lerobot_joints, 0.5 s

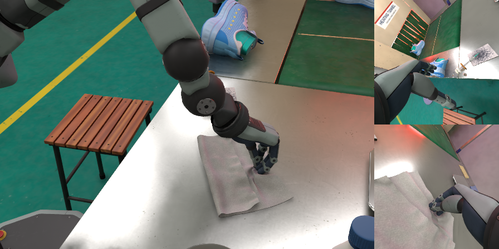R joints 124 6 -48 108 -41 18 -6, 487 -441 13, 3 -1 -100, 97 -25 3, 0, tips 10 39 105, 17 40 105, 3 39 105, -11 38 102. L joints 160 -5 60 105 51 -23 19, 434 -49 235, 0 0 -100, -100 0 0, 81, tips 13 10 103, 18 -89 104, 3 -89 105, -11 -90 102. Torso joints 630. Camera 130 -946 543, 32 75 -58, 90 -43 -5
{"right_j1.pos": 124.4, "right_j2.pos": 6.0, "right_j3.pos": -47.6, "right_j4.pos": 108.0, "right_j5.pos": -41.2, "right_j6.pos": 18.2, "right_j7.pos": -6.0, "right_grip.pos": 0, "right_thumb_x.pos": 10.4, "right_thumb_y.pos": 39.0, "right_thumb_z.pos": 104.6, "right_index_x.pos": 17.0, "right_index_y.pos": 39.9, "right_index_z.pos": 104.7, "right_middle_x.pos": 3.2, "right_middle_y.pos": 39.4, "right_middle_z.pos": 105.1, "right_ring_x.pos": -10.6, "right_ring_y.pos": 38.1, "right_ring_z.pos": 102.1, "left_j1.pos": 159.6, "left_j2.pos": -4.8, "left_j3.pos": 60.2, "left_j4.pos": 105.1, "left_j5.pos": 50.7, "left_j6.pos": -23.5, "left_j7.pos": 19.4, "left_grip.pos": 100, "left_thumb_x.pos": 12.6, "left_thumb_y.pos": 10.3, "left_thumb_z.pos": 103.3, "left_index_x.pos": 17.8, "left_index_y.pos": -89.0, "left_index_z.pos": 104.3, "left_middle_x.pos": 3.4, "left_middle_y.pos": -89.5, "left_middle_z.pos": 105.3, "left_ring_x.pos": -10.6, "left_ring_y.pos": -90.1, "left_ring_z.pos": 102.1, "t1.pos": 629.7}

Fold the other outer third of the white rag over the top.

{"right_j1.pos": 126.1, "right_j2.pos": 5.7, "right_j3.pos": -48.2, "right_j4.pos": 109.7, "right_j5.pos": -42.0, "right_j6.pos": 18.8, "right_j7.pos": -7.0, "right_grip.pos": 0, "right_thumb_x.pos": 13.9, "right_thumb_y.pos": 51.8, "right_thumb_z.pos": 100.8, "right_index_x.pos": 16.5, "right_index_y.pos": 32.6, "right_index_z.pos": 101.7, "right_middle_x.pos": 3.7, "right_middle_y.pos": 35.9, "right_middle_z.pos": 103.4, "right_ring_x.pos": -10.5, "right_ring_y.pos": 38.6, "right_ring_z.pos": 101.8, "left_j1.pos": 159.6, "left_j2.pos": -4.7, "left_j3.pos": 60.2, "left_j4.pos": 105.2, "left_j5.pos": 50.7, "left_j6.pos": -23.5, "left_j7.pos": 19.5, "left_grip.pos": 100, "left_thumb_x.pos": 12.6, "left_thumb_y.pos": 10.3, "left_thumb_z.pos": 103.3, "left_index_x.pos": 17.8, "left_index_y.pos": -89.0, "left_index_z.pos": 104.3, "left_middle_x.pos": 3.4, "left_middle_y.pos": -89.5, "left_middle_z.pos": 105.3, "left_ring_x.pos": -10.6, "left_ring_y.pos": -90.1, "left_ring_z.pos": 102.1, "t1.pos": 629.7}
